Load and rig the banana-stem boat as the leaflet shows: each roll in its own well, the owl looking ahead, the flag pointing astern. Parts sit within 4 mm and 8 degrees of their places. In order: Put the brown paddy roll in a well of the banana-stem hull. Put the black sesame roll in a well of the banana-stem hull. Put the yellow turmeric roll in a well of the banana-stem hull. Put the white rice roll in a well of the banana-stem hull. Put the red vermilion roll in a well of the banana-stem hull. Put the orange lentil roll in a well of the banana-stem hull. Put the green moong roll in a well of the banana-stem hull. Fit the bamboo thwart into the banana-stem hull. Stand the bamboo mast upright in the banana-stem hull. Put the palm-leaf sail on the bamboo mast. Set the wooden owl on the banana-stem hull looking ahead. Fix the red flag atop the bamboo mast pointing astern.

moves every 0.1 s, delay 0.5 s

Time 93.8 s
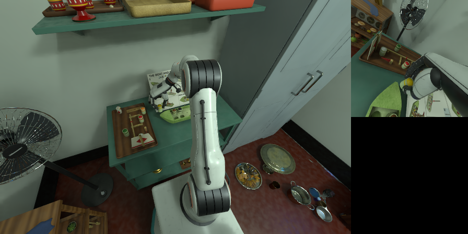C549 R478663412500600500401500489025t521542677i534586678m509590678r486561579l468560572e522554329

R541501500500496499500t499513497i499496499m500491496
R533506500500496499500
R522515500
R511521500499499499500
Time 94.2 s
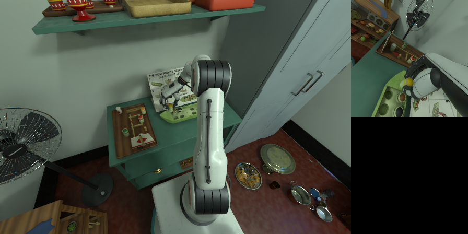C549 R497662412500600500402500482025t521542677i534586678m509590678r486561579l468560572e529555331

R504523500t500511497i499497499m500492497
R501521499t500510498i499498500m500493498
R501518498l501500501
R501514498t500511497
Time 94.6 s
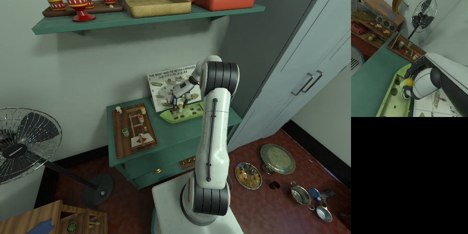C549 R515664413500600500403500475025t521542677i534586678m509590678r486561579l468560572e536558334

R500510499t500510497l501500500
R500505499
Ri500497499
R500499499t500510498l501499501
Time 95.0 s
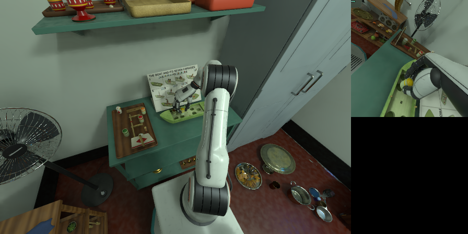C549 R517673413500600499403500475025t521542677i533586678m509590678r486561579l468560572e537562337

hold
hold
hold
hold
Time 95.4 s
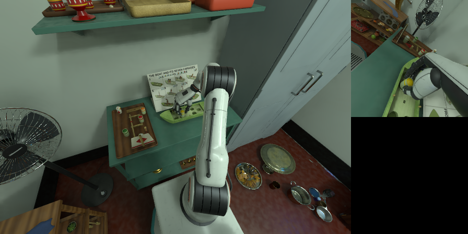C549 R517678413500600499403500475025t521542677i533587678m509591679r486561579l469560572e537564338

R499499499
hold
hold
hold
R501500499
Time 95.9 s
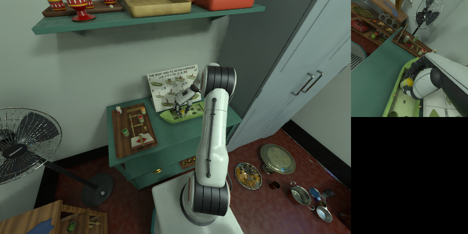C549 R517678413500600499403500475025t521542677i534586678m509590679r486561580l469559573e537563338

R501501500
R501502500
R500502499
R500503499
R500502499
hold
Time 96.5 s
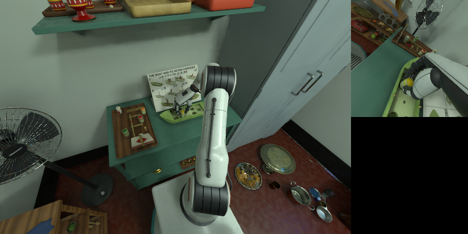C549 R517679413500600499403500475025t521542677i534586678m509590679r486561580l469559573e537564338

hold
R500501499
R501503498
R501504498
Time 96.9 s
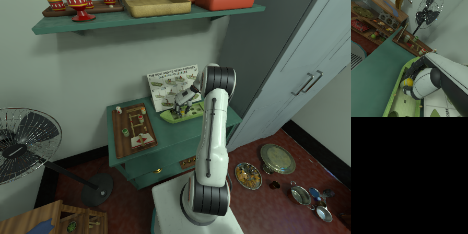C549 R517680413500600499403500475025t521542677i534586678m509590679r486561580l469559573e537564339

R500503499
R500503500
R500502500
hold
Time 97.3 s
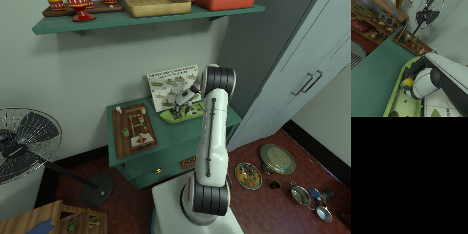C549 R517681413500600499403500475025t521542677i534586678m509591679r486561580l469559573e537565339

hold
hold
Rt500505499i500499500m500496499
Rt500501500i500499500m500499500
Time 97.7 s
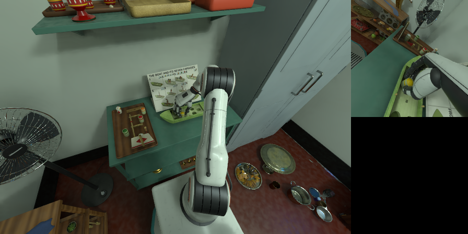C549 R517683413500600499403500475025t521542677i534586678m509591679r486561580l469559573e537565339

Rt500499500i500501500m500501500
Rt500498500i500502500m500502500
Rt500498500i500503500m500502500
Rt500497500i500503500m500503500
Rt500494499i500510499m500507499r500497504l500499502
Ri500509500m500505499r500495505l501497508
Rt500497499r500498508
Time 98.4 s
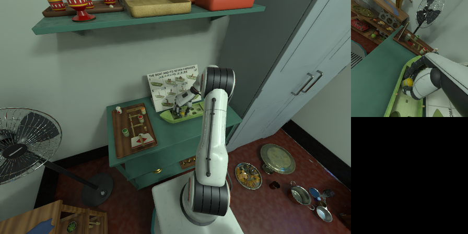C549 R517683413500600499403500475028t521540678i534587678m509592679r486561580l469559573e537565340

Rr500499505l500499504
Rt501501500r500499504l500500502
Rr500500503l500500502
Rr500500503
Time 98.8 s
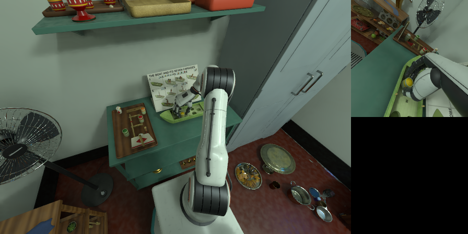C549 R517683413500600499403500475039t521536677i534594678m509598678r486559582l469558574e537565340

Rr500500503l501500503
Rr500500503
R500495499
R499488499l500500501
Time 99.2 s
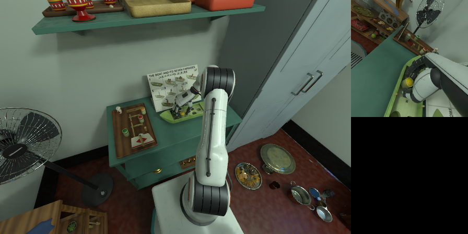C549 R517683413500600499403500475043t521534676i534598678m509599678r486556589l469556581e537565340

R499480499
R499474498
R497470497
R493469494
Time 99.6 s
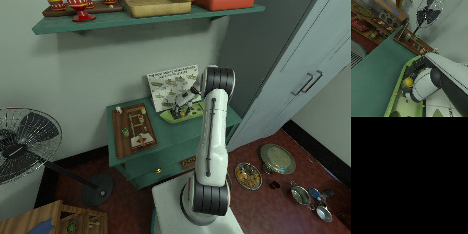C549 R517682413500600499403500475043t522535676i534598678m509599678r486557593l470556584e537565339

R485475490
R473484485499498500500
R466492481
R462496479500498500500
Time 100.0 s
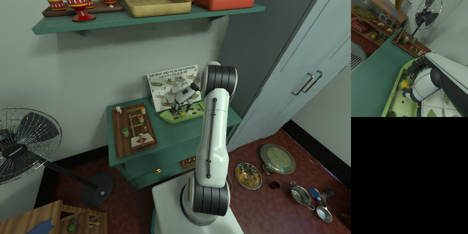C549 R516672412500600500403500475043t522535676i534598678m509599678r486557593l470556585e537560335

R463497479500498500500
R462497478
R462497478500499501500
R462498478500498501500
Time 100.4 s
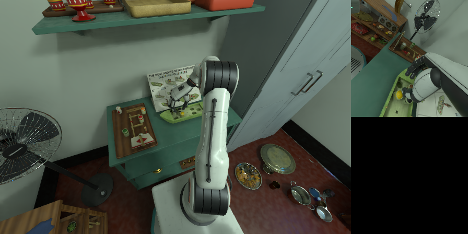C549 R506665407501600499404501473043t522535676i534598678m509599678r486557593l470556585e532554330

R463498478500498501500
R463499478500498501500
R463498478
R462498478500498501500
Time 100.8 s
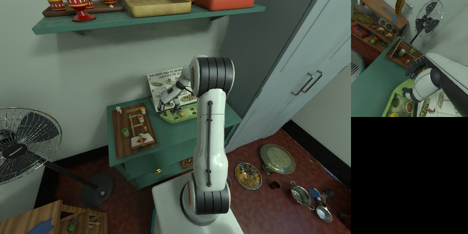C549 R492664399501600500404501471043t522535676i534598678m509599678r486557593l470556585e527550325

R462498479
R462498478500498501500
R464499477
R466498477500499501500
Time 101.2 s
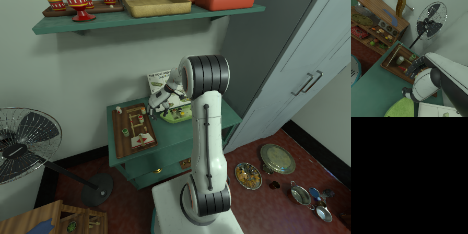C549 R473663389501600500405501468042t522535676i534598678m509599678r486557593l470556585e520546318

R472501472500499501500
R482505468500499501500
R490511469
R496517478
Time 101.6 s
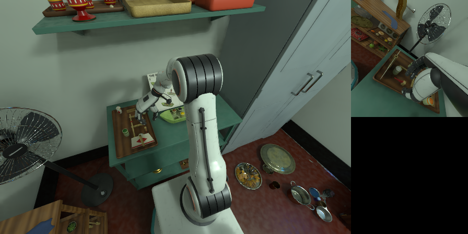C549 R458663381502600500406502466042t522535676i534598678m509599678r486557593l470556585e515545315

R499522488
R500524495
R501523498
R502520499
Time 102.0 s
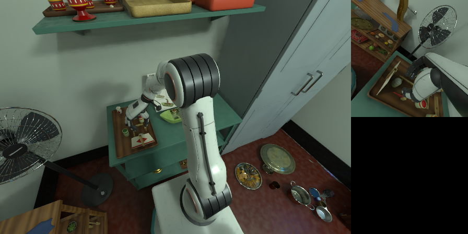C549 R448665368502600500406502465042t522535676i534598678m509599678r486557593l470556585e512543309

R502517500
R501512500
R501507499
hold
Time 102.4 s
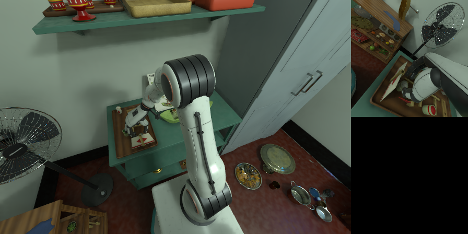C549 R446675364502600500406501465042t522535676i534598678m509599678r486557593l470556585e510544310

hold
R501499500
hold
Rt500504500i500494500m500494500
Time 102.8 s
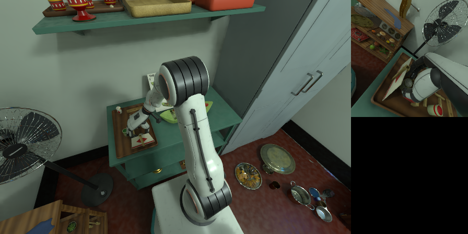C549 R447682364501600499406501465042t522535676i534598678m509599678r486557593l470556585e508547315

R501499501
Rt500504500i500493500m500494500
Rt500504500i500493500m500494500
Ri500493500m500494500
Rt499500500i500493499m500494499
Rt500503499i499498499m500499499
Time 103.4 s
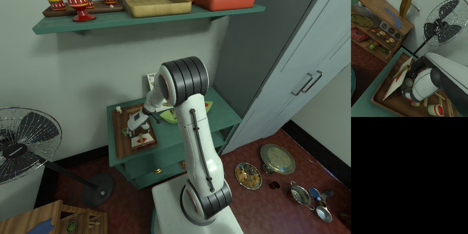C549 R447682364501600500406501465040t522536676i534597678m509597678r486557593l470556585e508547315

R501500500t500508498i499498499m500499499r500501498l500500498
Rt501513498i499498499m500498499r500500496l501500496
Ri499495498m499496498r500500496l501501496
Rt501510498i499494498m499494498r500500496l501501496
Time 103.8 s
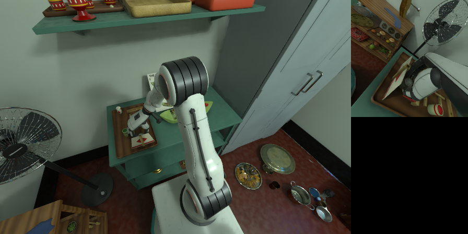C549 R447682364501600500406501465028t522540677i534588679m509590679r486557593l470556585e508547315

Rr500500496l501501496
Rr500501496
Rm500495498r500501496l500501497
Rr500501496l500501497
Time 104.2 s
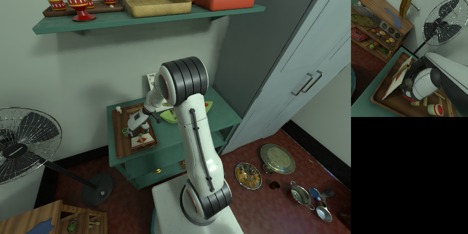C549 R447682365501600500406501465027t522541676i534587678m509589678r486557591l470556583e508547315

R502500499
Rr499501497l500501497
hold
R501498500
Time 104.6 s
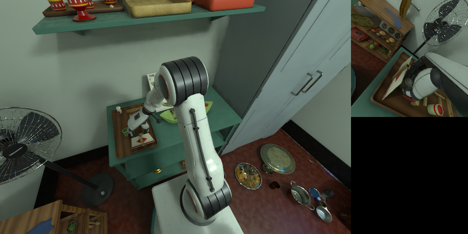C549 R447682365501600500406501465026t522541677i534587678m509589678r486557586l471557578e508547315

R500492500r500502499l500501499
R499483502
R499474503
R500468504t500510498r499502499
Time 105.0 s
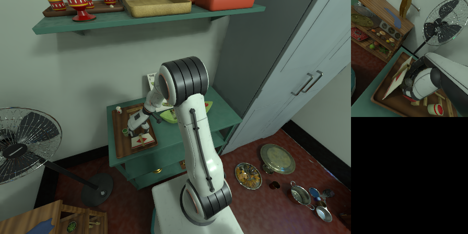C549 R447682364501600500406501465026t522541677i534587678m509589678r486558581l470559574e508547315

R502465506
R506466510500501500500
R517476516499505500500
R528489521499509500500
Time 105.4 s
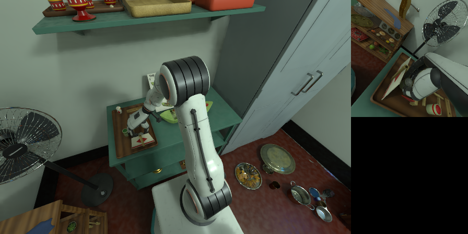C549 R447678365501600500406501465026t522541677i534587678m509589678r486560580l469560572e509545312

R535497526500511500500
R537500527500511500500
R537500526500510500500
R538500525500510499500
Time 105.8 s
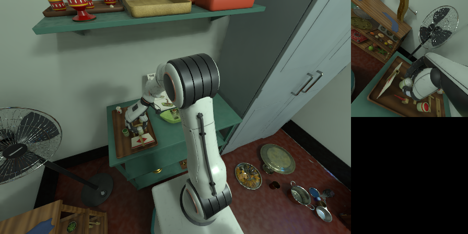C549 R447665368501600500406501465026t522541677i534587678m509589678r485561579l469560572e512542308

R537499524500511499500
R537499524501511499500
R538498526501510499500
R536497526500510499500
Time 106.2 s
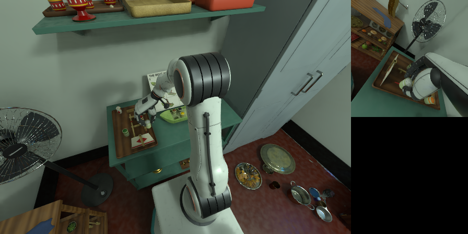C549 R461663378500600499402500479026t522541677i534587678m509589678r485561579l469560572e517542310

R536498526500511499500
R537499525501511499500
R536500524501510499500
R533502524501509499500
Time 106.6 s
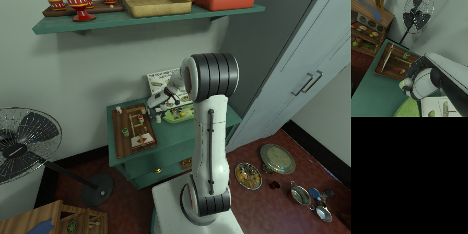C549 R477663390500600499400500496026t522541677i534587678m509589678r485561579l469560572e523542312

R525509518501507499500
R517516510501505499500
R508521503
R503523500
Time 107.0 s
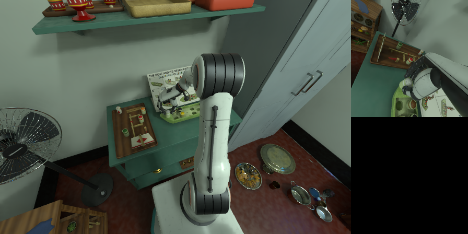C549 R492662401500600498401500512026t522541677i534587678m509589678r485561579l469560572e528544316

R501521499
R500517499
R500512499
R500508499
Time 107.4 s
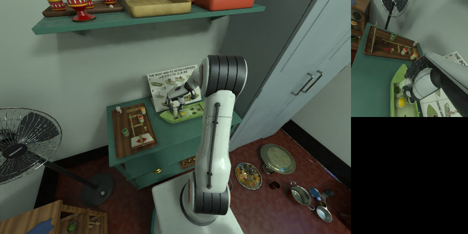C549 R504667409500600499403501523026t522541677i534587678m509589678r485561579l469560572e532548322

R500503499t500511497i499495499m500496499
hold
hold
R500499499
